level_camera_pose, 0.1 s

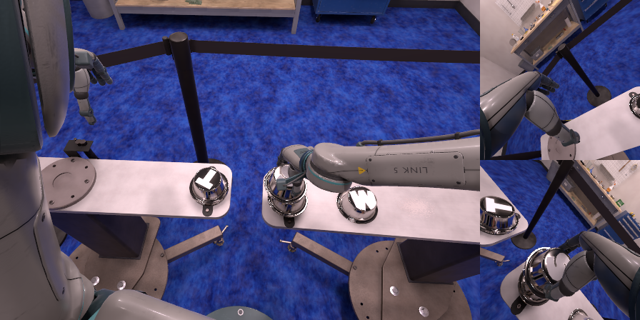R 124 573 355, 0 100 0, -23 0 97, 76, tips 15 3 122, 24 94 122, 6 94 123, -8 29 64, -17 31 56. L -288 360 413, 0 100 0, 4 0 -100, 93, tips 15 10 122, 21 -103 119, 4 -105 123, -13 -106 119, -28 -102 98. Camera 696, 0 81 58, 100 0 0
R531643339500600500477500597076t500500500i500500500m500500500r500500500l500500500 L428590353500600500504500400093t500500500i500500500m500500500r500500500l500500500

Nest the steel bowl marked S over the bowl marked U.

R534645338500600500478500597062t502532496i498490502m500481499r500501499l501501500
